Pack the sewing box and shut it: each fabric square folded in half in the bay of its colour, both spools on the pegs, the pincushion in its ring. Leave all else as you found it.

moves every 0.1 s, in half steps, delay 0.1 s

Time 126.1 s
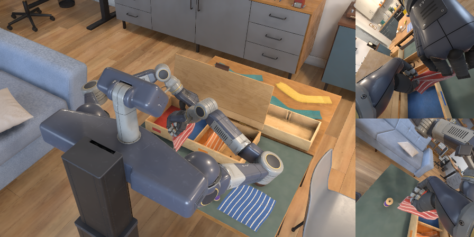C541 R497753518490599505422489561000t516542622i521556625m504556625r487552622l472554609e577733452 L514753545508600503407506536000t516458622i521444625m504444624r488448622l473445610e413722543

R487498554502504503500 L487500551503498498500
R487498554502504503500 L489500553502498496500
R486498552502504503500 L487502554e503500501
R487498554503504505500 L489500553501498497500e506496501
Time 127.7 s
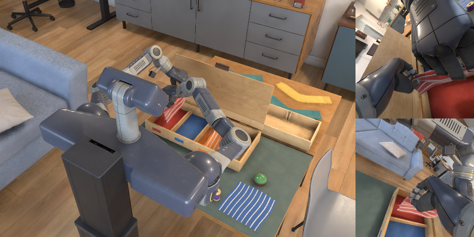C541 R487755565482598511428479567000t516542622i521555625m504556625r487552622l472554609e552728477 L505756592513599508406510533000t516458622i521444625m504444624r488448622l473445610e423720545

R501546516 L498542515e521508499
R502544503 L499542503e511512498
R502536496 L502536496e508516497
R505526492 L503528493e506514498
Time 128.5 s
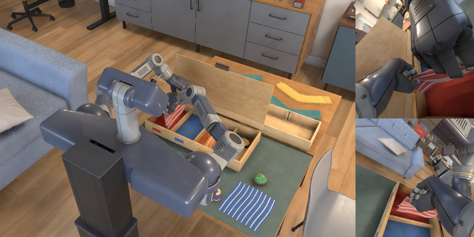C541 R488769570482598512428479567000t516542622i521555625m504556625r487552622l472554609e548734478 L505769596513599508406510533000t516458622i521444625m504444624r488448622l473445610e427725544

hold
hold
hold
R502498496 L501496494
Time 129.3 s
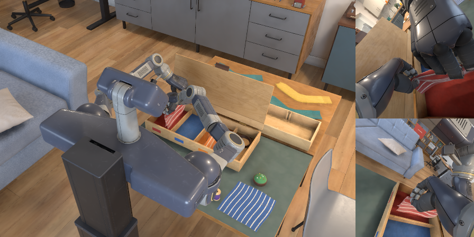C541 R488769569483598512428479567000t516542622i521555625m504556625r487552622l472554609e548734478 L505769596513599508406510533000t516458622i521444625m504444624r488448622l473445610e427725544

hold
R503504493 L502504496499500498500
R508510490 L504510495
R512516490 L506518491
R512522490 L510522489
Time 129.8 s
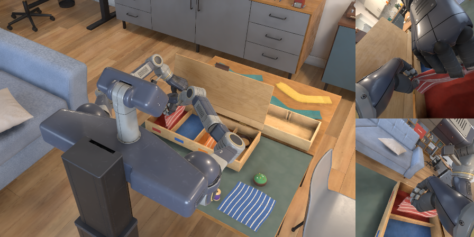C541 R489770569483598512428479567000t516542622i521555625m504556625r487552622l472554609e549735477 L506770596514599507406511533000t516458622i521444625m504444624r488448622l473445610e427726544

R510526489e505508492 L510524489
R506526491 L505524490
R503526493 L503526491
R500524496 L503526493
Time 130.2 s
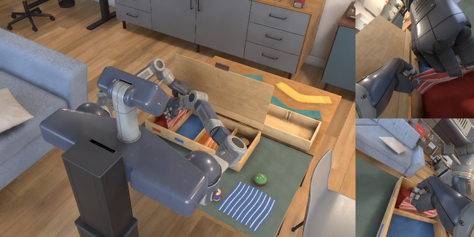C541 R491775567483598512428479567000t516542622i521555625m504556625r487552622l472554609e550737475 L507775594514599507406511533000t516458622i521444625m504444624r488448622l473445610e428728543

R493520500 L500524496
R486520504 L494522499
R481518507 L489518505
R480518510 L484516508
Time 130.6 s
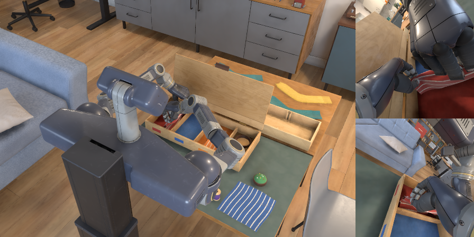C541 R489781568482598511428479567000t516542622i521555625m504556625r487552622l472554609e548740475 L507782594514599507406511533000t516458622i521444625m504444624r488448622l473445610e428731543

R479518509 L481518507
R481520507 L480518506
R483518506 L480518506
R483518506 L481516507
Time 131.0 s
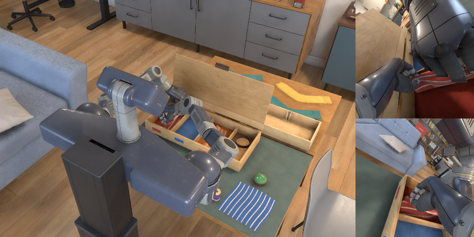C541 R485786571482598511428479567000t516542622i521555625m504556625r487552622l472554609e542741477 L503786596514599507406511533000t516458622i521444625m504444624r488448622l473445610e429733542

R483518506 L483514506
R484518508 L484514505
R484518508 L483516506
R484518505 L482516505
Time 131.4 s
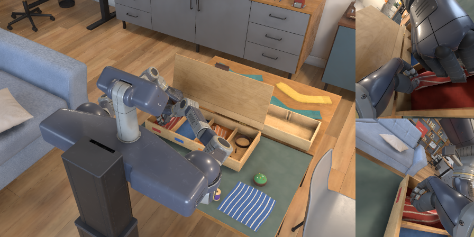C541 R481790573482598511428479567000t516542622i521555625m504556625r487552622l472554609e537741479 L499790599514599507406511533000t516458622i521444625m504444624r488448622l473445610e429733542

R485516503 L483514504
R488514500 L488512503
R491510501 L491508501
R493504500 L494504499
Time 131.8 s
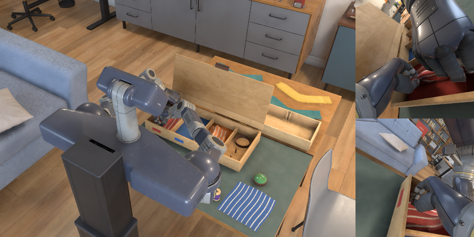C541 R478794574483598511428479567000t516542622i521555625m504556625r487552622l472554609e532741480 L496794601514599507406511533000t516458622i521444625m504444624r488448622l473445610e431734542

hold
hold
L500498496
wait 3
R502498496t500504499i499496499r500501500l500501500 L500498496504500507500t500496499i499504499m500501500r499499500
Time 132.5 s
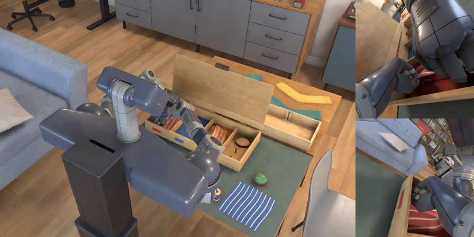C541 R477795575483598512428479567000t516542622i521555625m504556625r487552622l472554609e530741481 L495795601514599507406511533000t516458622i521444625m504444624r488448622l473445610e432734542

R502496496497500499500t500498500i499500500m500502500r500505500l500505500 L497496495509498511500t500501500i499500499m500498500r499496500l500496500
R504492495t500492502i500505501m500506501r500508500l500507500 L497496495511498514500t499508501i500496500m500496501r500492500l500494500
R501488494t500490502i500506501r500509500 L495496496512500519500t499510502i500495501m500495501r500492500l500494499
R502484496t500490502i500507501m500506501r500508500l500507500 L494490499513500520500l500494500e495480508
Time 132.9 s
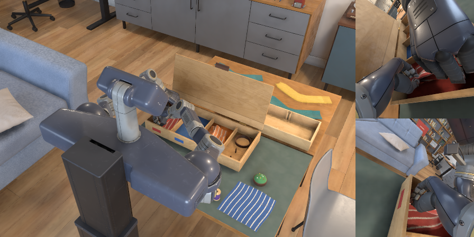C541 R477794575483598510428480567003t515540623i521556625m504558625r487556622l472558609e530741481 L494795601507599513405502532002t516460623i521443624m504442624r487444622l473442610e428734542

R502480496i500504500m500503500l500506500 L493488500512500519500e493478507
R502472496i500503500m500503500r500503500l500505500 L491486501509500513500t500501500i500499500l500498500
R502464496498500497500t500498500i500502500r500502500l500504500 L491484501505500508500t500501500m500499500r500499500l500499500
R505456492497500495500t500498500i500502500m500502500r500502500e514470507 L491476501503500505500l500499500
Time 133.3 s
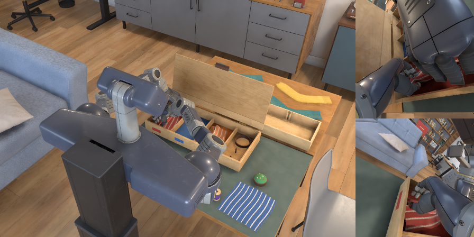C541 R477790575483598510428480567018t515530625i521563626m504563626r487564622l472565609e532740481 L492793602494598521406487532014t515468624i521439626m504439625r487438622l473436609e426731543

R507450486496500493500t500497500i500502500m500502500r500503500l500503500 L491468497501500502500t500503500i500497500m500497500r500497500l500497500
R514444474495500492500t500497500i500503500m500503500r500503500 L491456494498500497500
R520442461495500492500t500497500m500503500r500503500l500503500 L494446490496500493500t500503500i500497500m500497500r500496500l500497500
R526444441496500493500t500497500i500503500m500503500r500503500l500503500 L494434480495500492500t500504500i500496500m500496500r500496500l500496500
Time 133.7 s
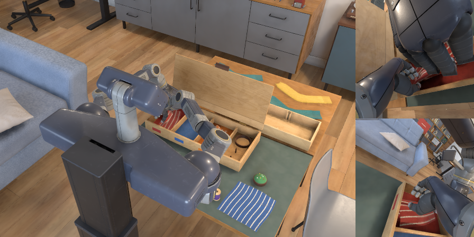C541 R479782573487599508428485567023t515528625i521566626m504566626r487567622l472568609e538734482 L491788602492597522406485532017t515469624i521437626m504437625r487437622l473434609e423728543

R529446422496500493500t500497500i500503500m500503500l500503500 L494424468494500490500
R529454408495500492500t500496500i500504500m500503500r500503500l500503500e574486464 L492420458492500488500t500506500i500494500m500494500r500494500l500494500e456482498
R528462399495500492500e572486461 L492422450492500488500t500503500i500497500m500497500r500497500l500497500e454482494
R527474397493500493500t500495500i500504500m500504500r500505500l500505500e565494456 L494432442492500488500t500506500i500494500m500494500r500494500l500494500e455492493
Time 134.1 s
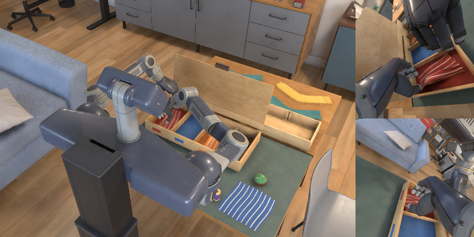C541 R486769557494600504427493568031t515524625i521570626m504570626r487570622l472572609e553731475 L489771596500599517406495532027t515474624i521432626m504432625r487431622l473429609e414724543

R526484403493498493500t500497500r500503500l500503500e554498458 L497442440492500488500t500503500i500497500m500497500r500497500l500497500e460498490
R520490428494498494500t500495500i500504500m500505500r500505500l500505500 L498460452t500506500i500495500m500495500r500495500l500494500
R514494458495500496500t500497500r500503500 L498476468
R506498480 L501490483
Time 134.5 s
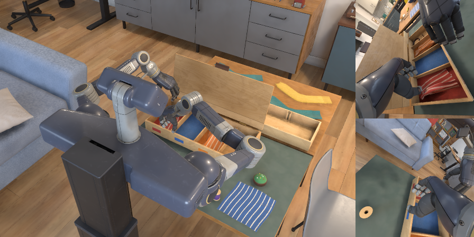C541 R491765537499600501427499568040t515520625i521574626m504574626r487575622l472577609e566730467 L488758585507599513405503532038t515479624i521426626m504426625r487426622l472424609e404723541

Lm500499500
L501500497
hold
R501498497 L502500499t501496500i500503500m500504500r500503500l500504500
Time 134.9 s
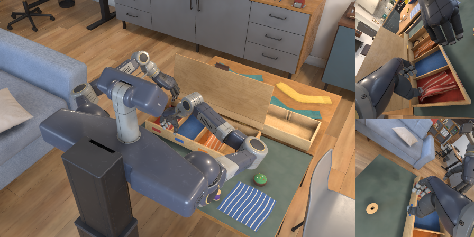C541 R492765535500600499427500568044t515518625i521576626m504576626r487577622l472579609e567730466 L488757583507599513405503532043t514483624i521424626m504424625r487424622l472421609e403723541

L510504508501502502500t501494499i500504499m500501499
L520510520505504504500t500497500i500504500m500503500r500504500l500502500
L530522533509504506500t500496500i500505500m500505500r500506500l500505500
L536532541510504508500t500493500i500508500m500508500r500509500l500509500
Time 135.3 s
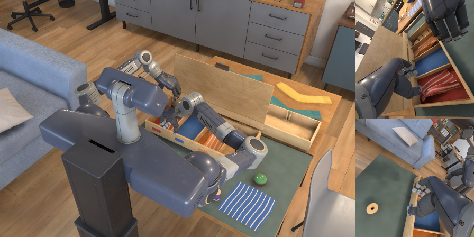C541 R492765535500600499427500568044t515518625i521576626m504576626r487577622l472579609e566730466 L491759587506599515406501534036t515478624i521428625m504427625r487427622l472424609e407723542

L532540539510504508500t500489500i500508500m500512500r500506500l500511500
L527544530510504508500t500490500m500511500r500506500l500511500e549498506
L517546520509502506500t500497500i500505500m500505500r500506500l500506500
L513544513506502506500t500497500i500505500m500504500r500506500l500504500
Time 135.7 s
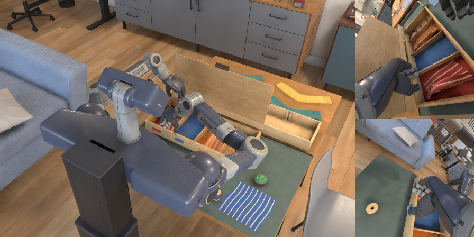C541 R492765535500600499427500568044t515518625i521576626m504576626r487577622l472579609e566730466 L498769595500598521407493537015t515468624i521437626m504440625r487436622l472437609e418722544

L508552505503500505500t500497500i500505500r500505500
L503556498503498505500i500504500
L500560496503498505500t500498499i500502499
L497558499t501492497i500506498m500503499
